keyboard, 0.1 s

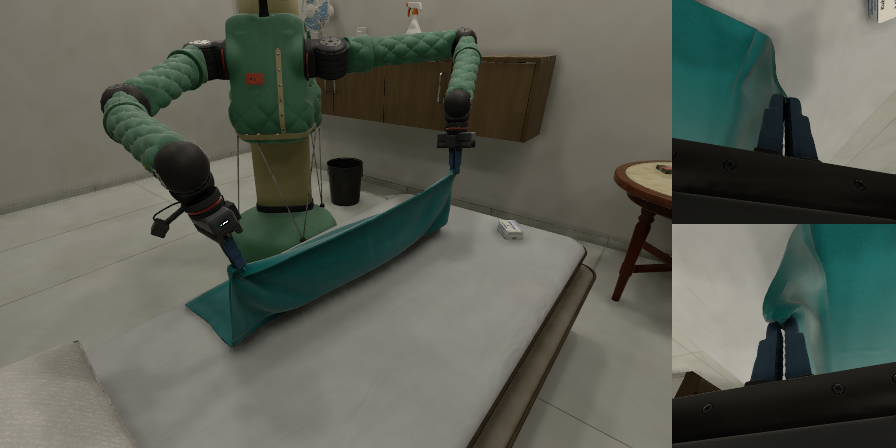R -200 381 621, 30 95 9, -64 13 75, 5. L 382 386 1172, 2 98 -21, 78 -15 -60, 4. Camera 614, -1 44 90, 100 2 0

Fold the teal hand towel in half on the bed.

R> x5 L> x4
